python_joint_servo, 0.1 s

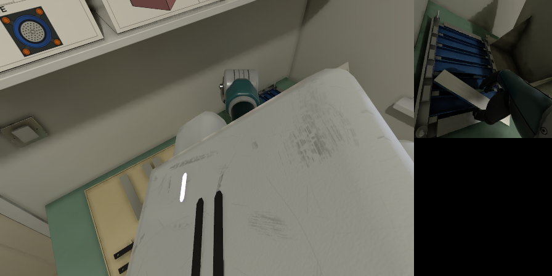R joints 49 89 -136 37 -47 61 -65, -28 -795 893, 0 0 -100, -100 -5 0, 46, tips 15 16 124, 24 77 125, 6 77 125, -10 40 66, -21 40 59. Torso joints 793. Base. Camera 107 1 1649, 8 -65 -76, -100 -4 -7
arm.servo_j([0.858, 1.559, -2.381, 0.647, -0.817, 1.061, -1.139])
arm.gripper.move(0.046)
arm.move_thumb(0.015, 0.016, 0.124)
arm.move_index(0.024, 0.077, 0.125)
arm.move_middle(0.006, 0.077, 0.125)
arm.move_ring(-0.010, 0.040, 0.066)
arm.move_little(-0.021, 0.040, 0.059)
torso.move(0.793)
base.move(0.000, 0.000, 0.000)

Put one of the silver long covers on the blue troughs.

arm.servo_j([0.830, 1.540, -2.397, 0.637, -0.770, 1.046, -1.137])
arm.move_ring(-0.010, 0.040, 0.067)
